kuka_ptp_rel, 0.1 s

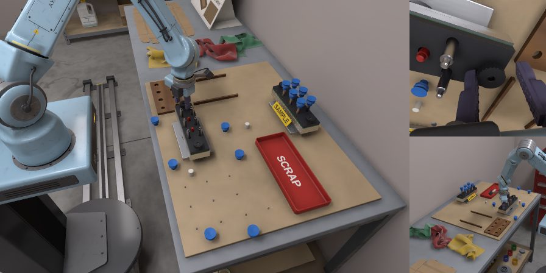R joints -38 45 -37 120 43 38 102, 491 78 94, 0 0 -100, -51 86 0, 39. Torso joints 530. Base. Camera 368 -617 683, 18 66 -73, 96 -27 -2

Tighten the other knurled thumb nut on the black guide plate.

PTP_REL {A1 -0.04, A2 0.07, A3 0.11, A4 -0.02, A5 0.09, A6 -0.19, A7 -0.09}
GRIP(41.6)
